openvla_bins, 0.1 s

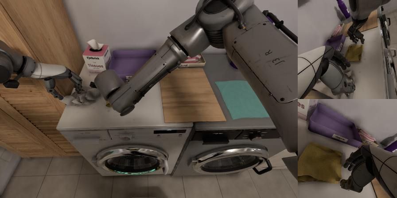R -84 3 672, 1 63 78, 45 -70 56, 33, tips 15 26 134, 25 75 135, 6 76 135, -11 76 131. L -313 -22 566, 0 65 76, -79 47 -41, 49, tips 13 -19 134, 25 -83 136, 7 -83 135, -11 -84 131. Base. Head 0 49. Camera 551, 0 -66 -75

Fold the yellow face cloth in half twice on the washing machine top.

127 129 128 129 130 129 65 129 130 128 128 127 128 128 127 128 128 127 128 128 128 128 128 128 128 120 128 128 128 128 128 128 128 128 128 128 128 128 128 128 128 128 128
